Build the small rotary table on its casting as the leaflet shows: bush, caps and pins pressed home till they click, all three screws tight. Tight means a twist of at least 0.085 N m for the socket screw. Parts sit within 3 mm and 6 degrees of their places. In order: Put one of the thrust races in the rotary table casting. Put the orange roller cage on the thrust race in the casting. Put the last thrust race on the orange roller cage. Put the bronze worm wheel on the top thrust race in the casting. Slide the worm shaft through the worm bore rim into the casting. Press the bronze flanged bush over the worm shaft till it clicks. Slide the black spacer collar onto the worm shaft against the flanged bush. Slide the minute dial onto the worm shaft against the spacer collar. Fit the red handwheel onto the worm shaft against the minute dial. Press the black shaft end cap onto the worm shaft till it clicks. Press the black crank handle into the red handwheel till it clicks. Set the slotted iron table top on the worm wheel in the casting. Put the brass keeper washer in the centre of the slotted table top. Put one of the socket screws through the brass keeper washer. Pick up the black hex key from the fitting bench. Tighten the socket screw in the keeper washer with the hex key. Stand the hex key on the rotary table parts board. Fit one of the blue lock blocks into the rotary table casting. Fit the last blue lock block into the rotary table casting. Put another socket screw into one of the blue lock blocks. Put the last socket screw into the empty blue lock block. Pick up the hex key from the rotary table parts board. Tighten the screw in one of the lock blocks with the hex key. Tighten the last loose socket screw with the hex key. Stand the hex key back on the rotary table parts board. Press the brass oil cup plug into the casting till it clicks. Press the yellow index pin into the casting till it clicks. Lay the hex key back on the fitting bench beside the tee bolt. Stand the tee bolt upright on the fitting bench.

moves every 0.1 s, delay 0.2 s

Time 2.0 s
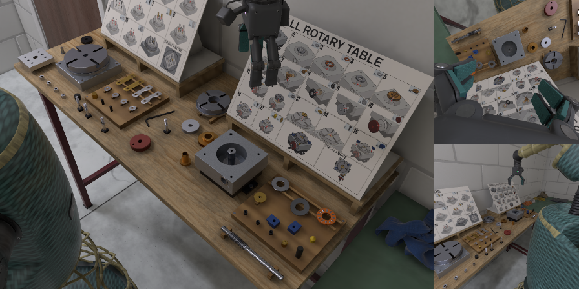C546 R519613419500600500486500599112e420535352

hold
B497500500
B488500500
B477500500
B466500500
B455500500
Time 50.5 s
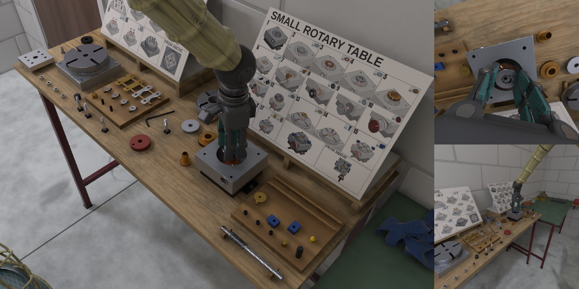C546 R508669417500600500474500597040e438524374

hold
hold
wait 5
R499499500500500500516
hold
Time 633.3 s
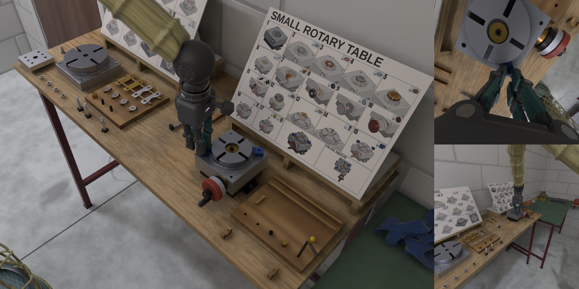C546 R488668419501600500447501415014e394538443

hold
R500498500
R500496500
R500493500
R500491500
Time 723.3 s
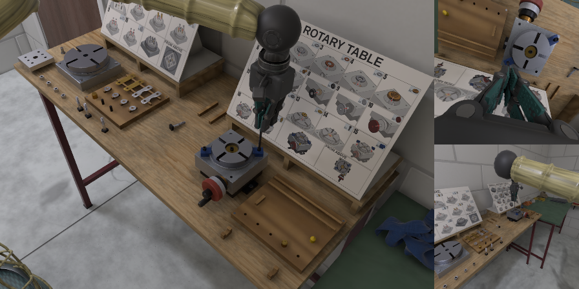C546 R528650420500600500429500571004e413578453

R501501498499519500500
R501501497500519500500
R500501497500519500500
R500501497500519500500
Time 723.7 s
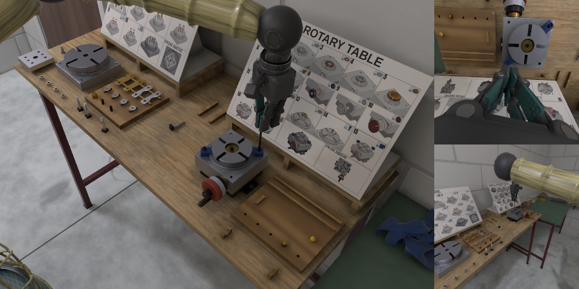C546 R528650419500600500452500588004e413580453

R500501498499519500500
R500501497499518500500
R500501498499518500500
R500501497500518500500
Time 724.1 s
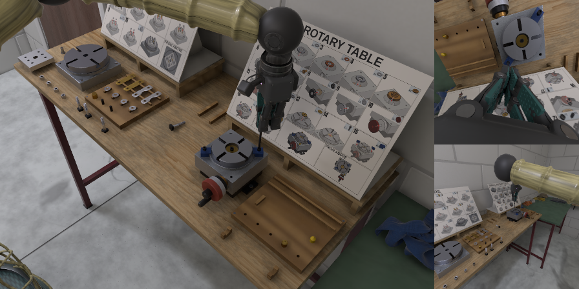C546 R529650418500600500479500598004e414581453

R499501498500517500500
R499501498500514500500
R499501499499510500500
R499501500499506500500
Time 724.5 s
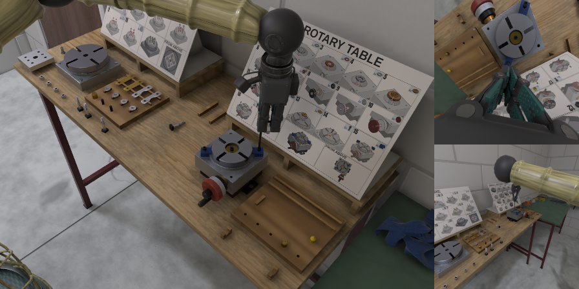C546 R529650417500600501504499600004e414582453

hold
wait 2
R500500500
R500499500500498501500
R499498501500497500500
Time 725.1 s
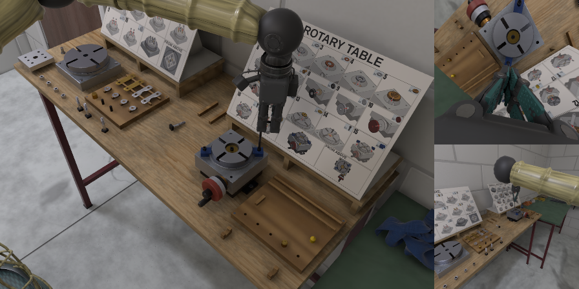C546 R529650417500600500512500599004e414583453

R499497501500497500500
R499496501500496500500
R499496501500496500500
R500497500500497500500
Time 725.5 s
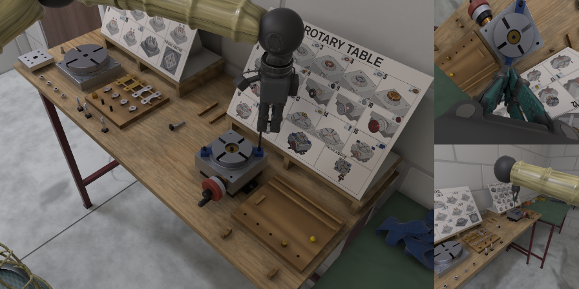C546 R529650417500600500509500600004e414582453

R500498500
R499498500500499500500
R499499500
hold
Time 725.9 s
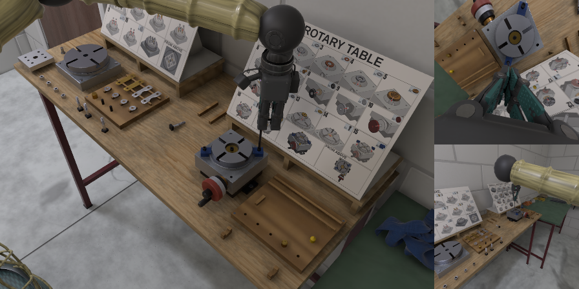C546 R529649417500600500504500600004e414582453

hold
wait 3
R500500499
hold
hold
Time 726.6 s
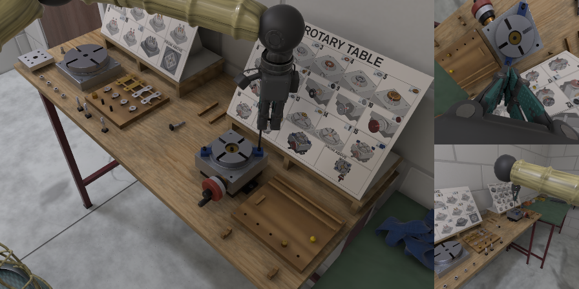C546 R529648417500600500504500600004e414582453

hold
R499499501500496500500
R499499502500491500500
R499500502500485500500
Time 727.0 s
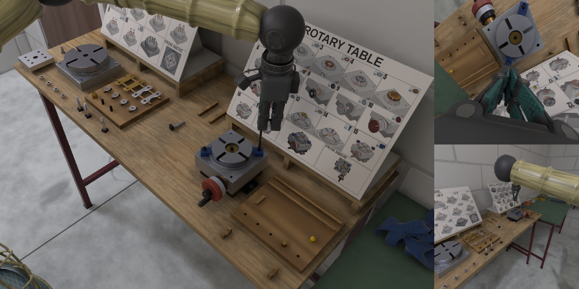C546 R529649417500600500503500600004e414582453

R499500503500478500500
R499499504500471500500
R498498504500467500500
R497499504500466500500
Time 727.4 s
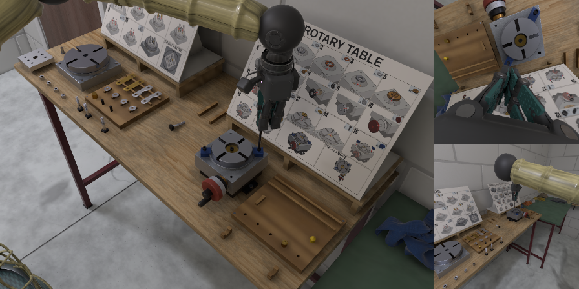C546 R529649418500600500475500597004e414581452

R497499504500466500500
R497499504500465500500
R496499503500465500500
R495500503500465500500
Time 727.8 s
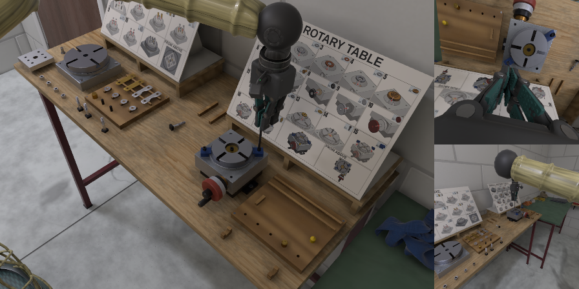C546 R528648419499600500430500572004e413577452

R495499502500466500500
R495499502500465500500
R495499501500465500500
R495499500500465500500
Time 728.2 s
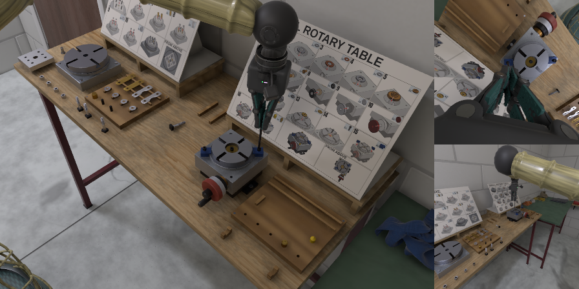C546 R526649421499600500404500527004e411574452

R495499499500465500500
R495500499500466500500
R496499499500465500500
R496499498500465500500
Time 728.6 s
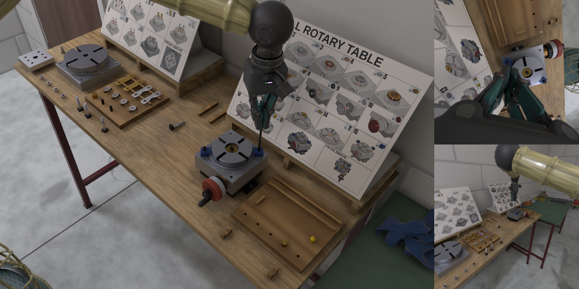C546 R524649421500600500403499474004e410570452

R496499496501465500500
R496499496501466500500
R496500496500466500500
R497500497500465500500
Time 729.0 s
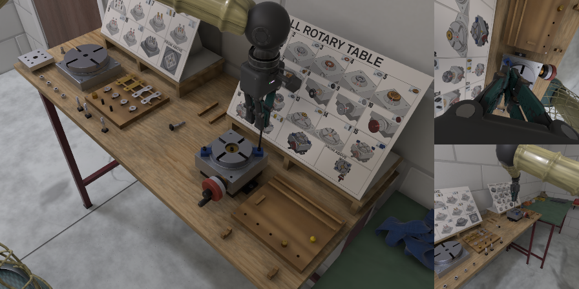C546 R522648419500600500430500429004e409564450

R498499496500465500500
R498498495500465500500
R498499496500465500500
R499499496500465500500
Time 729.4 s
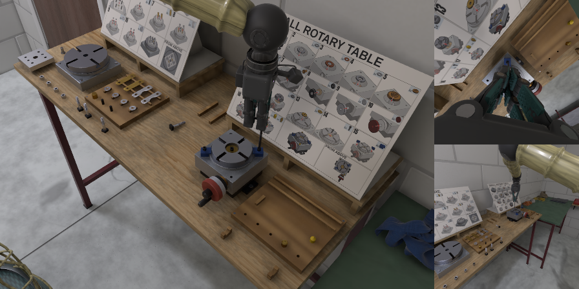C546 R521649418500600500475500403004e409559447

R500500495500465500500
R501499495500465500500
R501499496500465500500
R502499497500466500500
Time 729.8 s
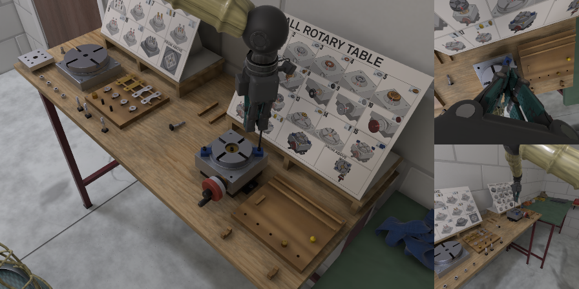C546 R521649416500600500528500404004e410553444

R503499497500465500500
R503499497500465500500
R503499497500466500500
R503500497501466500500
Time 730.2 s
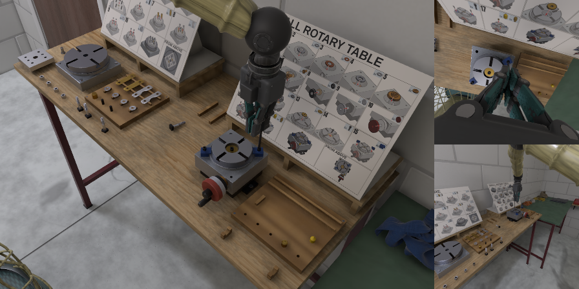C546 R522648414499600500573500431004e412548439

R504499498501465500500
R504499499500465500500
R504499500500466500500
R504499501500466500500
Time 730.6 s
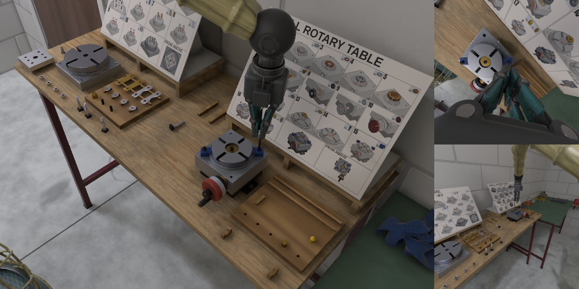C546 R524648413499600500597501478004e415542432

R504500501500466500500
R503500500501469499500
R503499501501474500500
R502499501500482500500
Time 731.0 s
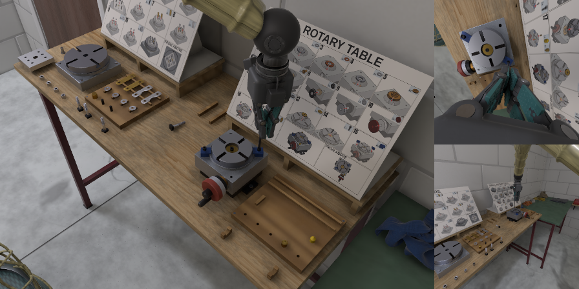C546 R526649413499600500596501528004e419538426

R501499501500489500500
R500499501500495500500
hold
R500499499
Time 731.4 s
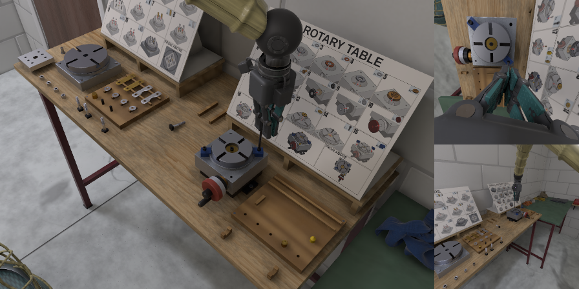C546 R527649413499600500586500551004e421535421

hold
R499500501
R499500502500499500500
hold
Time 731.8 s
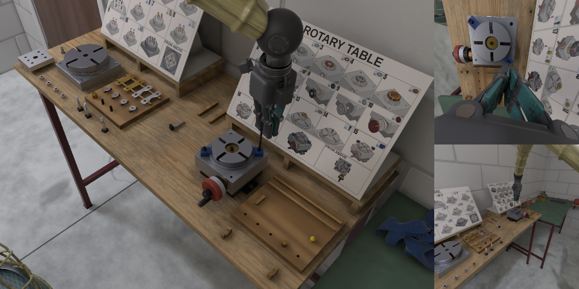C546 R527648413499600500586501551004e421535421

hold
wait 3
R499500501
hold
R499501500
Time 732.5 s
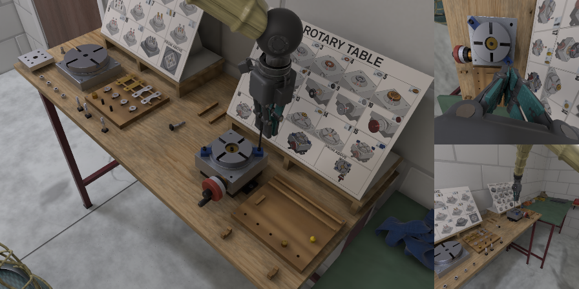C546 R527649414499600500586501552004e421535421

R500501500
R500501500
hold
R499500500
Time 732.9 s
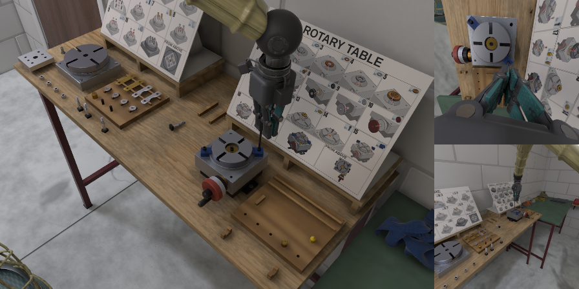C546 R527649414499600500586501552004e421536421

R499500500
R499501500
R500502500
hold
hold
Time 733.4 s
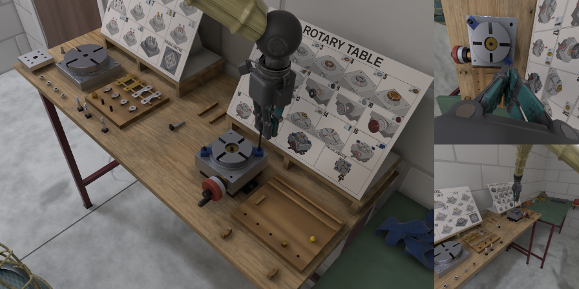C546 R527650414500600500586500552004e421536421

hold
hold
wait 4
R499499500500502499500
R498500500500505499500
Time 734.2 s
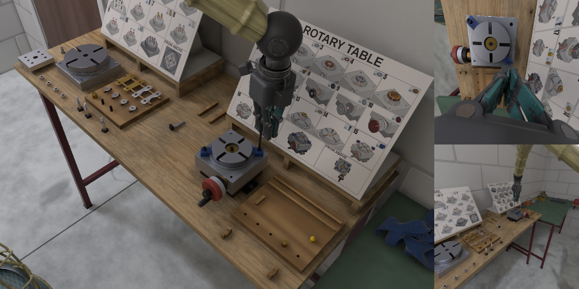C546 R527650414499600500586501552004e421536421

R499500500499508500500
R498500500499512500500
R498500499500515500500
R497500499500517500500
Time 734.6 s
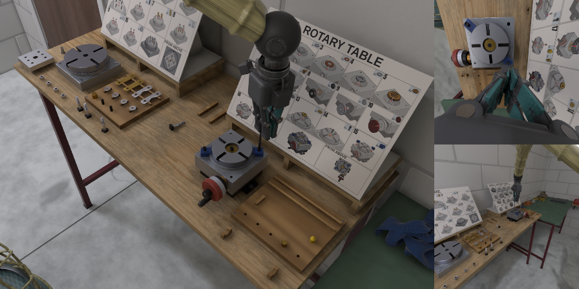C546 R527650414500600500590500544004e421537423

R497500499500518500500
R497500500499519500500
R497500500499519500500
R497500500499518500500
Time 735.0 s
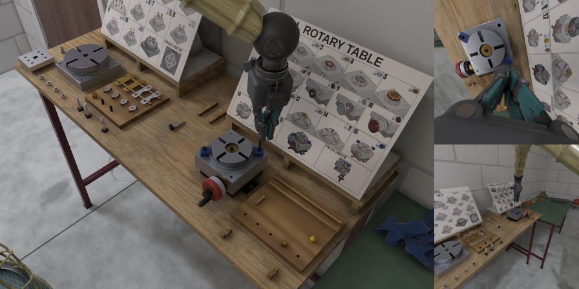C546 R526650413500600501598500519004e419539426

R497500500500518500500
R497500500500519500500
R497500500500519500500
R497500501499518500500
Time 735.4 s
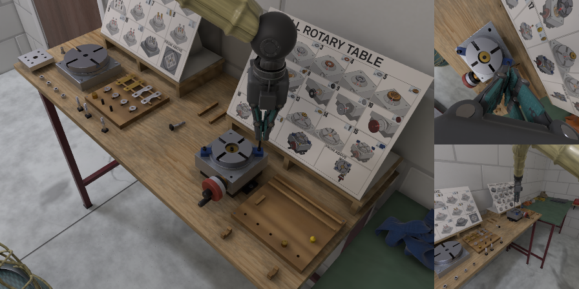C546 R525650413500600500600500490004e417541430

R497500501499518500500
R497500502499518500500
R497500501500518500500
R497500501500518500500
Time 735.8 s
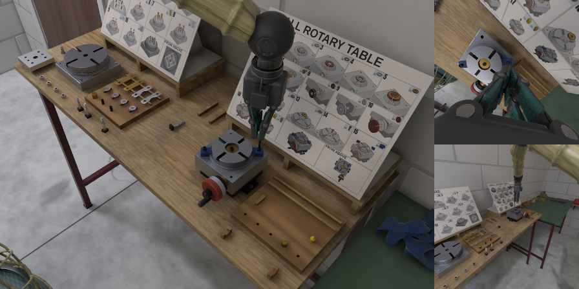C546 R524650414500600500593500463004e415544434

R497500501500519500500
R497500501500518500500
R497500501500516500500
R498500501500513501500
